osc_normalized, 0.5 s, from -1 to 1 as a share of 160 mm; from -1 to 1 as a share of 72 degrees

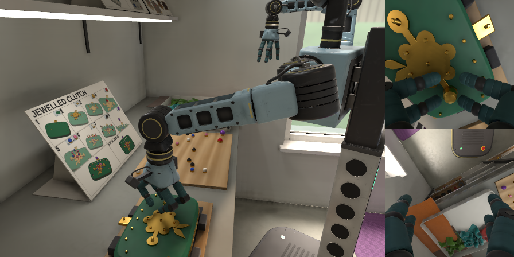R 365 -247 327, 0 0 -100, 0 100 0, 112, tips 19 -66 131, 19 66 131, -19 66 131, -19 -66 131. L 224 627 58, 0 0 -100, 100 -6 0, 22, tips 19 19 110, 19 -19 109, -19 -19 109, -19 19 109. Base. Camera -167 1001 476, 58 -73 -36, -78 -62 0

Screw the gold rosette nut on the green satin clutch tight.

[0.000, 0.000, 0.000, 0.000, 0.000, 0.000, -1.00, 0.000, 0.000, 0.000, 0.000, 0.000, 0.000, 0.000, 0.000, 0.000, 0.000, 0.000, 0.000, -0.089, -0.066, -0.003, 0.001, -0.005, 0.794, 0.61, 0.000, 0.000, 0.000, 0.000, 0.000, 0.000, 0.000, 0.000, 0.000, 0.000, 0.000, 0.000, 0.000, 0.000, 0.000]
